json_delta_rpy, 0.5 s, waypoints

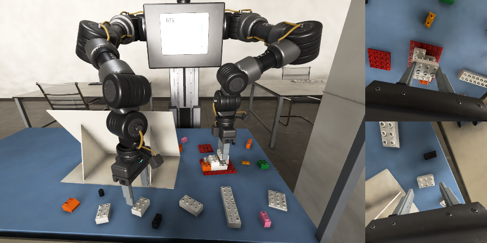R 621 -155 70, 0 0 -100, 93 -36 0, 62. L 438 130 70, 0 0 -100, 100 6 0, 46. Base. Camera 996 -26 436, -92 1 -38, 2 100 -2

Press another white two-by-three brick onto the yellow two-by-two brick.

{"right": {"position": {"x": -0.1, "y": 0.3, "z": 0.1}}, "left": {"position": {"x": 0.1, "y": 0.8, "z": -13.4}, "rotation": {"roll": 0.0, "pitch": 0.0, "yaw": 0.1}, "grip": 0.33}}
